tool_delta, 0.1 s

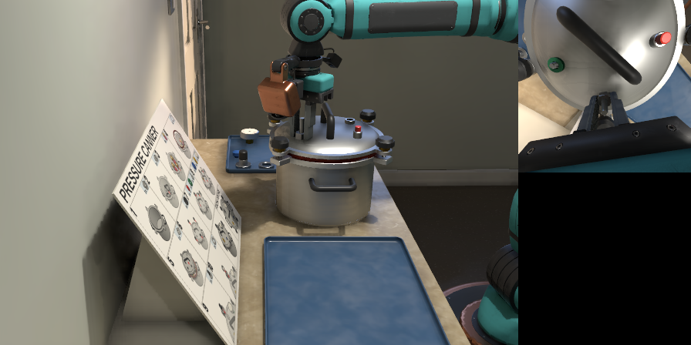R 86 388 1090, 0 100 0, 81 0 -59, 22. Camera 1439, 0 40 92, 100 0 0

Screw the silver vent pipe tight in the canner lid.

R501500499500500578478
